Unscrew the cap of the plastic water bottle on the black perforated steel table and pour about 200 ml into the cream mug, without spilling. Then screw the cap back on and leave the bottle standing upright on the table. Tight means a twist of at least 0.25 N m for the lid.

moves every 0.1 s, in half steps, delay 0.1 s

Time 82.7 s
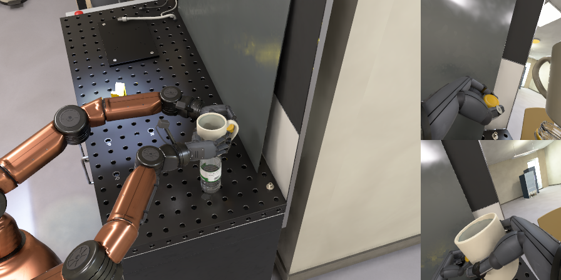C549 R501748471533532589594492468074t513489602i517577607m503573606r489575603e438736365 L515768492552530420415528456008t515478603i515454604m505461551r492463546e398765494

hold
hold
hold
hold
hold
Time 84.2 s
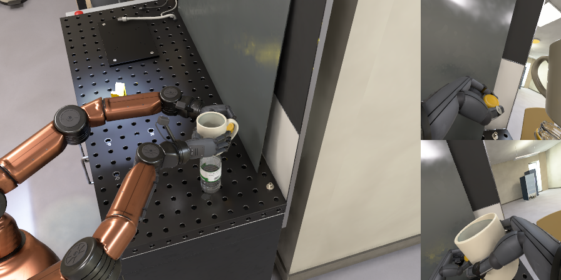C549 R501748472533536587594490468074t513489602i517577607m503573606r489575603e437735366 L515768492552530420415528456008t514478603i515454604m505461551r492463546e398765494

hold
hold
hold
hold
hold
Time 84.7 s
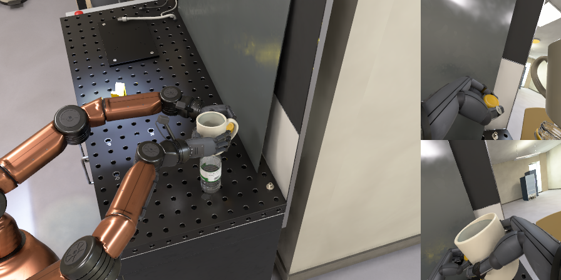C549 R501748472533538586594490468074t512489602i517577607m503573606r489575603e437735367 L515768492552530420415528456008t514478603i515454604m505461551r492463546e398765494

R498494499498500499500
hold
R498496499498500499500
R498496499496500500500
hold
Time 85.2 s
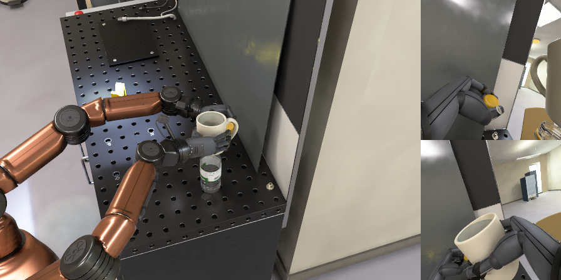C549 R501748472533539586594489469074t512489602i517577607m503573606r489575603e436735367 L515768492552530420415528456008t514478603i515454604m505461551r492463546e398765494

hold
hold
hold
R498496499
Lt502472488
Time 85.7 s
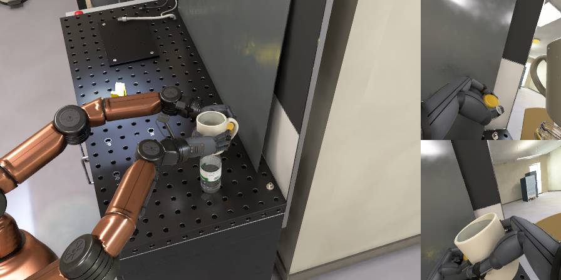C549 R501748472533540585594489469074t512489602i517577607m503573606r489575603e436734367 L515768492552530420415528456008t514478603i515454604m505461551r492463546e398765494

hold
hold
hold
R497498497503500499500
R498498495506500500500
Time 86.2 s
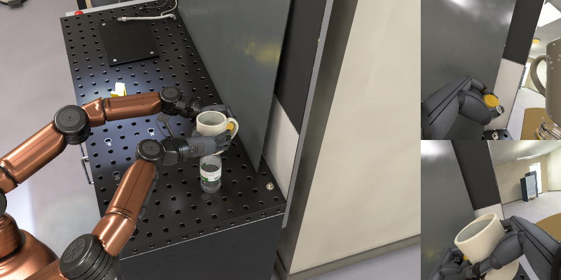C549 R501748472533540586594489469074t512489602i517577607m503573606r489575603e436734368 L515768492552530420415528456008t515478603i515454604m505461551r492463546e398765494

R499498493508500501500
R498498495506500500500
R497496497504500500500
R498496499
hold
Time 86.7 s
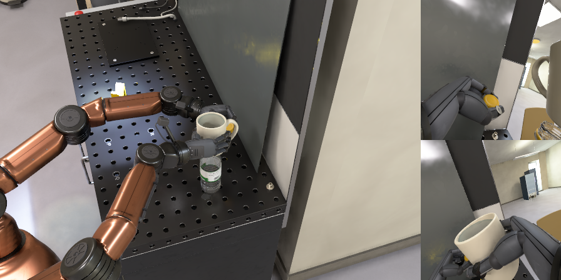C549 R501748471533535588594491468074t512489602i517577607m503573606r489575603e437735366 L515768492552530420415528456008t515478603i515454604m505461551r492463546e398765494

hold
hold
hold
hold
hold
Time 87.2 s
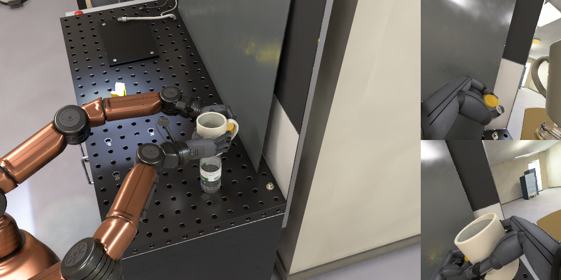C549 R501748471533535588594491468074t512489602i517577607m503573606r489575603e437735366 L515768492552530420415528456008t515478603i515454604m505461551r492463546e398765494

hold
hold
hold
R498496499498500499500
hold
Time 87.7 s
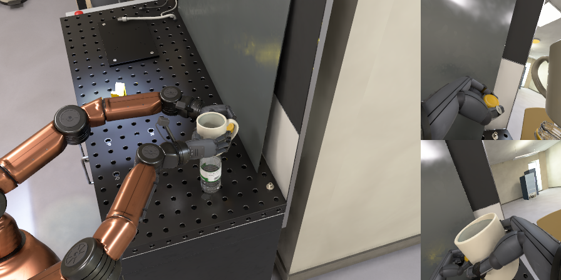C549 R501748471533535588594491468074t512489602i517577607m503573606r489575603e437735366 L515768492552530420415528456008t515478603i515454604m505461551r492463546e398765494

R496494498497500501500
R496494500496500500500
hold
R497496501496500498500
R498496499496500500500
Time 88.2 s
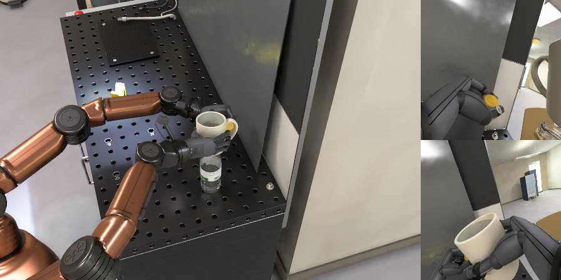C549 R500748472533538587594490468074t512489602i517577607m503573606r489575603e436735367 L515768492552530420415528456008t515478603i515454604m505461551r492463546e398765494

R498496499
R498496499
hold
hold
hold
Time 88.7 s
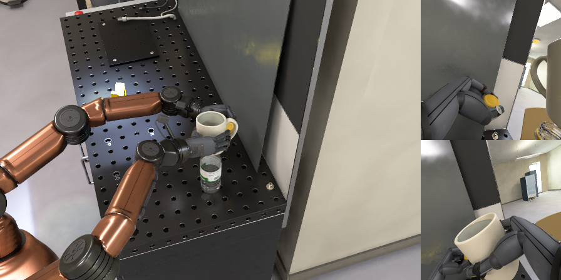C549 R500748472533539586594489469074t512489602i517577607m503573606r489575603e436734367 L515768492552530420415528456008t515478603i515454604m505461551r492463546e398765494

R498496499498500499500
hold
R498496499498500499500
hold
hold
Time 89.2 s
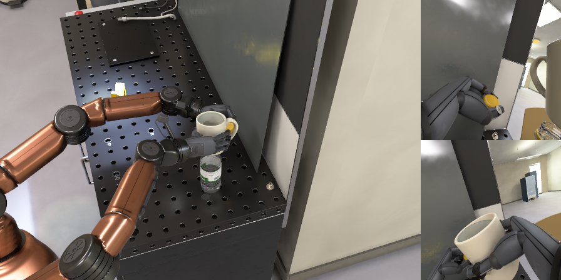C549 R500748472533540585594488469074t512489602i517577607m503573606r489575603e436734367 L515768492552530420415528456008t515478603i515454604m505461551r492463546e398765494

hold
hold
R496494498498500499500
hold
hold
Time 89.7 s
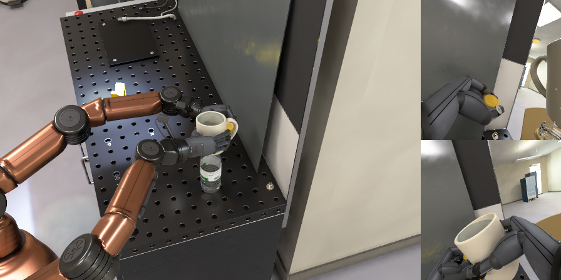C549 R500748472533540585594488469074t512489602i517577607m503573606r489575603e436734368 L515768492552530420415528456008t515478603i515454604m505461551r492463546e398765494

R498496499
hold
hold
hold
hold
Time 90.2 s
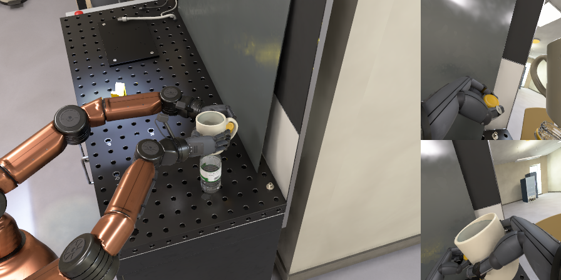C549 R500748472533540585594488469074t512489602i517577607m503573606r489575603e436734368 L515768492552530420415528456008t515478603i515454604m505461551r492463546e398765494

hold
hold
R498496499
R498496499497500501500
hold
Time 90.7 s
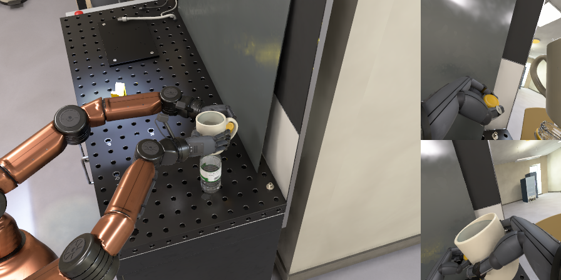C549 R500748472533541585594488469074t512489602i517577607m503573606r489575603e436734368 L515768492552530420415528456008t515478603i515454604m505461551r492463546e398765494

hold
hold
hold
hold
Lt503472488
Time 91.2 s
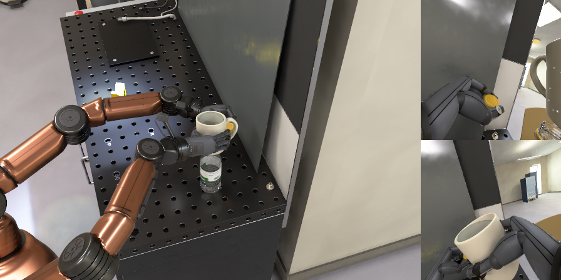C549 R500748472533542585594488469074t512489602i517577607m503573606r489575603e436734368 L515768492552530420415528456008t515478603i515454604m505461551r492463546e398765494

hold
hold
hold
hold
hold
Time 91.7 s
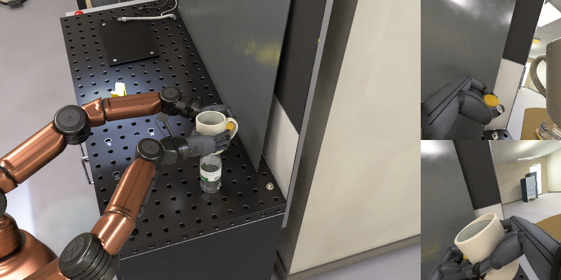C549 R500748472533542585594488469074t512489602i517577607m503573606r489575603e436734368 L515768492552530420415528456008t516477603i515454604m505461551r492463546e398765494

R499496497504500500500
R498498495506500500500
R498500495506500500500
R498498495506500500500
R500498496
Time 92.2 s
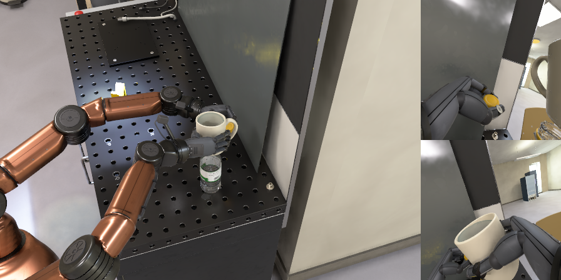C549 R500748472533538586594489469074t512489602i517577607m503573606r489575603e436734367 L515768492552530420415528456008t516477603i515454604m505461551r492463546e398765494

Lt500473489
hold
hold
hold
hold
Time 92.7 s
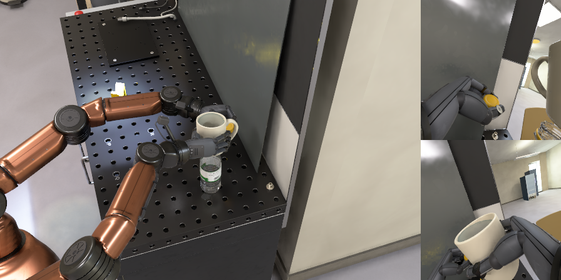C549 R501748471533537587594490468074t512489602i517577607m503573606r489575603e436735366 L515768492552530420415528456008t516478603i515454604m505461551r492463546e398765494

hold
hold
hold
hold
hold
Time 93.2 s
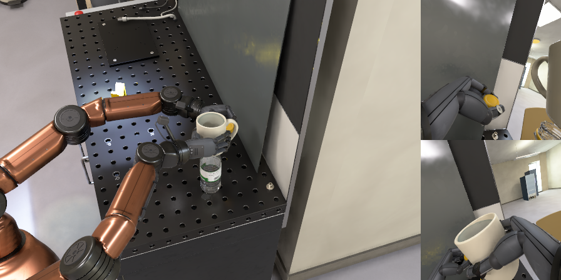C549 R500748471533537587594490468074t512489602i517577607m503573606r489575603e436735366 L515768492552530420415528456008t516478603i515454604m505461551r492463546e398765494

hold
hold
L495500502
L490506504504500502500
L484514508507498503500
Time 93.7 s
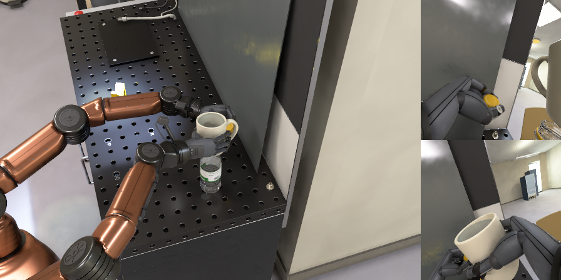C549 R501748471533537587594490468074t512489602i517577607m503573606r489575603e436735366 L514769493552530420415528456008t516478603i515454604m505461551r492463546e397765495

L475520513509498504500
L466528518511498505500
L461534521513498505500
L458536524515496506500
L455538525516496509500
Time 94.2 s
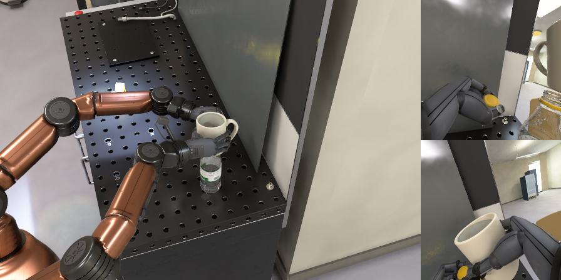C549 R501748471533537587594490468074t512489602i517577607m503573606r489575603e436735366 L506777497552540424415529457008t516478603i515454604m505461551r492463546e389763501

L456538523516496509500
L458538522516496509500t499473489i502519491
L464532520513498505500
L472524516511498505500
L480516511
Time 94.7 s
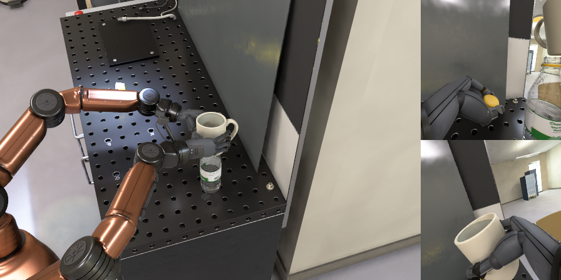C549 R500748471533537587594490468074t512489602i517577607m503573606r489575603e436735366 L496787504551553432414529458008t515478603i514454604m505461551r492463546e378761507

L487510505504500502500
hold
L498500499502500501500
hold
hold
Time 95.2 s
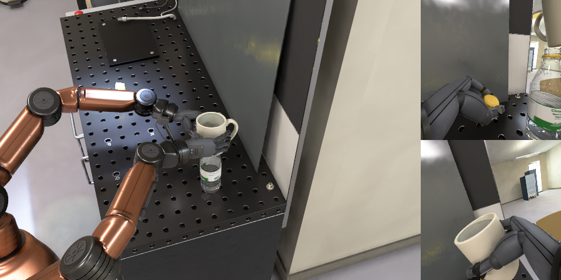C549 R500748472533537587594490468074t512489602i517577607m503573606r489575603e436735366 L494789505551556434414529458008t515478603i514454604m505461551r492463546e375760508

hold
hold
hold
hold
L498498499
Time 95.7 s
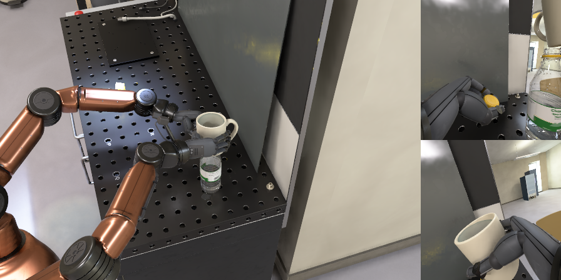C549 R500748472533537587594490468074t512489602i517577607m503573606r489575603e436735366 L494789505551556434414529458008t515478603i514454604m505461551r492463546e375760508

hold
Lt498473489
hold
hold
hold
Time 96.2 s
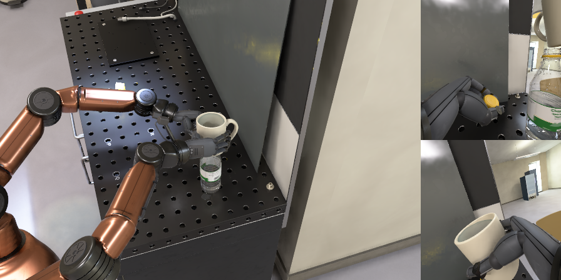C549 R500748471533537587594490468074t512489602i517577607m503573606r489575603e436735366 L494789505551556434414529458008t514478603i514454604m505461551r492463546e375760508

hold
hold
hold
hold
hold
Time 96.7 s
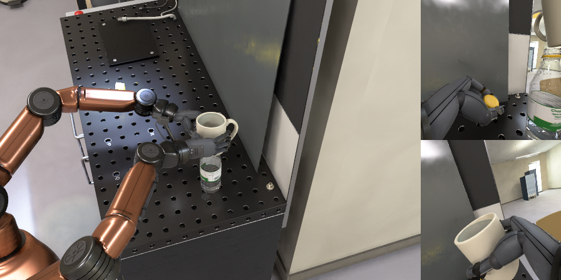C549 R500748471533537587594490468074t512489602i517577607m503573606r489575603e436735366 L494789505551556434414529458008t514478603i514454604m505461551r492463546e375760508

hold
hold
hold
R496496498498500499500
hold
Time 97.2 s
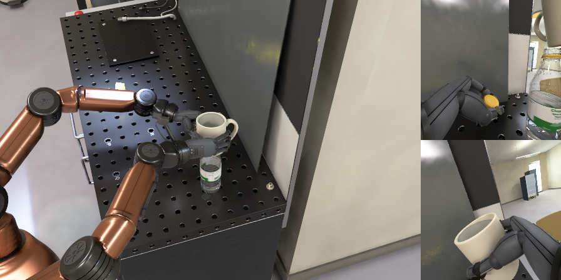C549 R500748471533537587594490468074t512489602i517577607m503573606r489575603e436735366 L494789505551556434414529458008t514478603i514454604m505461551r492463546e375760508

R498494499497500501500
R499494497496500500500
hold
R499496497498500499500
R499496497498500499500
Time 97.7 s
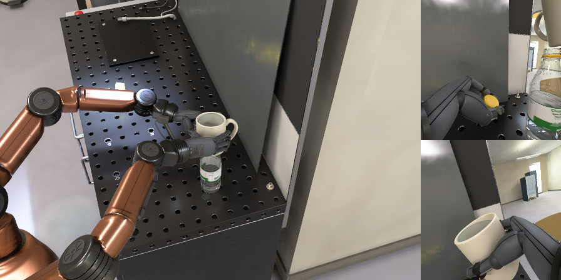C549 R500748471533539586594489469074t512489602i517577607m503573606r489575603e436734367 L494789505551556434414529458008t514478603i514454604m505461551r492463546e375760508

hold
R498496499498500499500
hold
hold
hold
